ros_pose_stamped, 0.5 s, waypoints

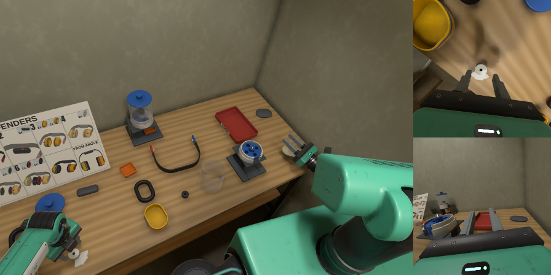R 570 -332 143, 88 45 18, 45 -89 0, 33. L 361 569 62, 0 0 -100, 73 -68 0, 50. Base. Camera 10 311 995, 58 -26 -77, -29 -95 10
right_pose: {position: {x: 0.5698, y: -0.3317, z: 0.1427}, orientation: {x: -0.623, y: -0.151, z: -0.747, w: 0.178}}
right_gripper: {position: 0.0330}
left_pose: {position: {x: 0.3608, y: 0.5687, z: 0.0616}, orientation: {x: 0.916, y: 0.400, z: -0.002, w: 0.001}}
left_gripper: {position: 0.0501}
base: {forward: 0.0000, left: 0.0000, turn_left: 0.000}

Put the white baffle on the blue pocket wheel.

right_pose: {position: {x: 0.5696, y: -0.3320, z: 0.1423}, orientation: {x: -0.623, y: -0.150, z: -0.747, w: 0.178}}
left_pose: {position: {x: 0.3596, y: 0.5711, z: 0.0206}, orientation: {x: 0.916, y: 0.400, z: -0.001, w: 0.000}}
